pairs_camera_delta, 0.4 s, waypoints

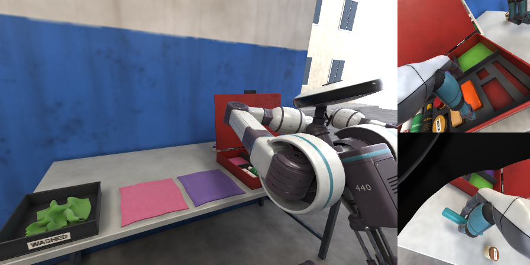R 856 102 1419, 17 92 35, -92 28 -28, 16, tips 21 40 153, 30 76 155, 5 76 155. L 596 148 1177, -5 96 26, 39 26 -88, 113, tips 21 9 153, 30 -125 155, 6 -126 154. Base. Camera 1361, 2 -96 -28

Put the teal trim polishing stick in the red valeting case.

R: position x=-3 y=-16 z=-14 grip=-15 thumb thumb_x=+1 thumb_y=+11 thumb_z=-3 index index_x=+0 index_y=-7 index_z=-2 middle middle_x=+0 middle_y=-5 middle_z=-2 | L: position x=-51 y=-20 z=-26 rotation rx=+1.0 ry=+3.4 rz=+2.2 grip=-18 thumb thumb_x=+0 thumb_y=-11 thumb_z=+0 index index_x=+0 index_y=+10 index_z=+0 middle middle_x=+0 middle_y=+11 middle_z=+0 | base forward=+0 left=+0 turn_left=+0.0
